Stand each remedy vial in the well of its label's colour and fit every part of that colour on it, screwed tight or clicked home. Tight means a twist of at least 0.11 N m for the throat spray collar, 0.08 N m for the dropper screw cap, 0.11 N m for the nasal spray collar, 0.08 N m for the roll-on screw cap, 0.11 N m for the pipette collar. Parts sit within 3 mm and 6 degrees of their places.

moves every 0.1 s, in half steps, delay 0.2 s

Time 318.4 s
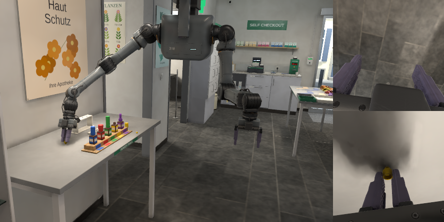C514 R354644625493591460599500484016e405536692 L599614554500600500404500529094e591565644

hold
Re507510498
hold
Re511514497
hold
Re511514499
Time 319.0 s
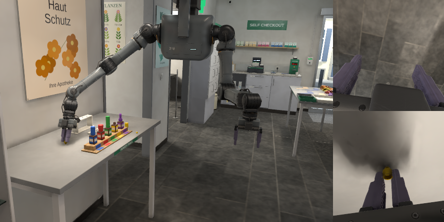C514 R355644625493591460599500484016e406537692 L599614554500600500404500529094e591565644

hold
hold
hold
R503492503
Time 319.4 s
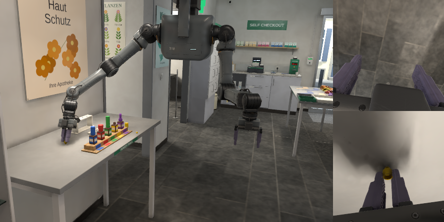C514 R354644625493591460599500484016e408540692 L599615554500600500404500529094e591565644

R512482508500498500500
R529470521500494500500
R547460530500490500500
R566456540500480500500
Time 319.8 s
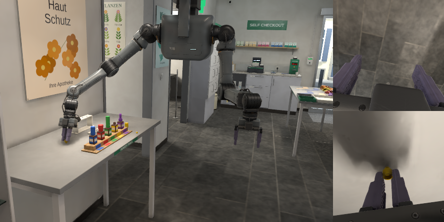C514 R357641626494591460599500485016e408541702 L599614554500600500404500529094e591565644

R575454542499470498500
R575456544499466498500
R573458544501464498500
R575458542501464498500
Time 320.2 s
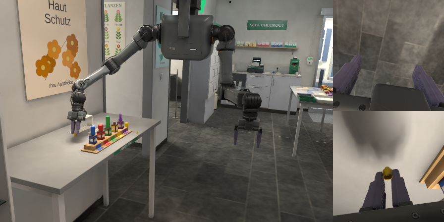C514 R369632634499592460600501499016e407538719 L599614554500600500404500529094e591565644

R575456542498464499500e495462559
R575456544498464499500
R574458546501464498500
R573458544501464498500
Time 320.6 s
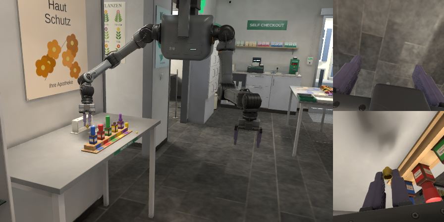C514 R385623643510591461597501525016e405530733 L599614554500600500404500529094e591565644

R573458544501464498500
R572458546501466498500
R570458545500466500500
R571464543500468500500
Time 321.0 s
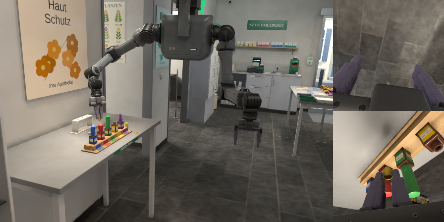C514 R402613653520592465586500551016e404520743 L599615554500600500404500529094e591565644

R566472540501470498500e520498531
R547496530501476498500e525520522
R528520518500484500500e515522506
R514544508500488500500
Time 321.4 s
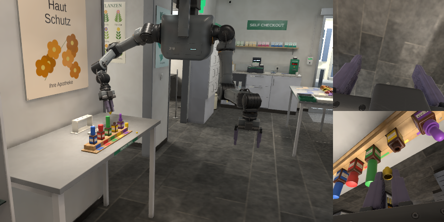C514 R417605663528592471571500570016e407515751 L599615554500600500404500529094e591565644

R504558501500492500500
R500550500500496500500
R500532500500498500500
R499514502
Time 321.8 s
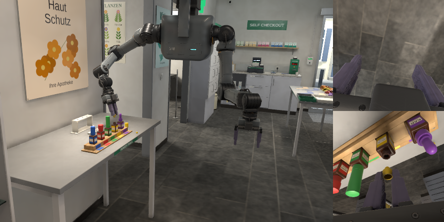C514 R421614665531591474564500577016e409520750 L599614554500600500404500529094e591565644

hold
hold
hold
hold
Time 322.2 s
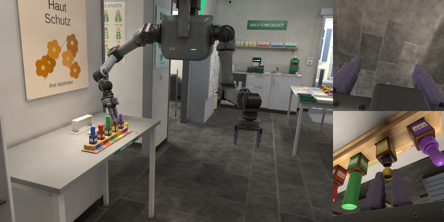C514 R421618666531591474563500577016e409521749 L599614554500600500404500529094e591565644

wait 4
R500502500
R500504500
R500508500
R500512500
R502516501
R502518501
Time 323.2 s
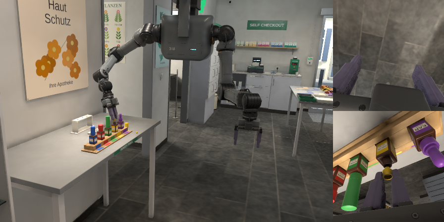C514 R421619666531591474563500577016e409522748 L599614554500600500404500529094e591565644

R500516500
R498512499
R500510500
hold
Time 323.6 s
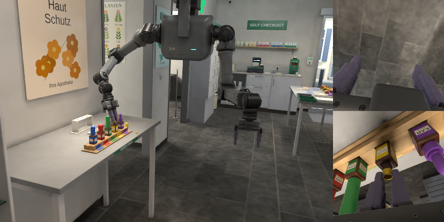C514 R421622666532591474563500578016e410524748 L599614554500600500404500529094e591565644

hold
R500506500
R500504500499500502514
R500502500499500502511
hold
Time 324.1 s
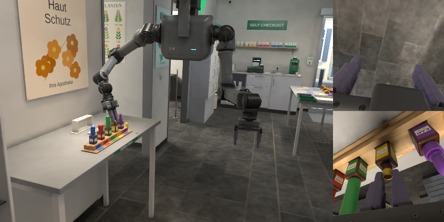C514 R421622666532591474563500578016e409523748 L599615554500600500404500529094e591565644

hold
hold
hold
R500498500
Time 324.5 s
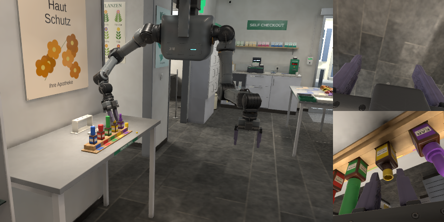C514 R421622666531591474563500578027e410524748 L599614554500600500404500529094e591565644

R500490500
R503478503500498500500
R516464511502488501500
R532458520503472505500
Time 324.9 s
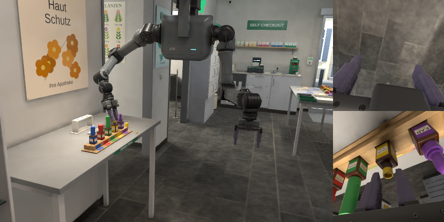C514 R422620666531591474563500578027e409522749 L599614554500600500404500529094e591565644

R547468530505444510500
R555484539506422514500
R554502536506412516500
R553520538503410518500e481516451
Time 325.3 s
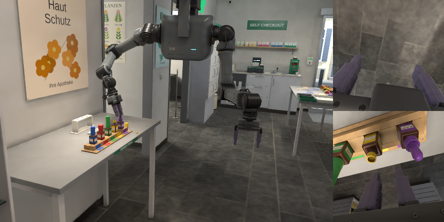C514 R429613671532594487536501593027e405516747 L599615554500600500404500529094e591565644

R546532534499410518500e503542468
R541542531495410517500e519554478
R536546525494410515500
R535548523492410514500
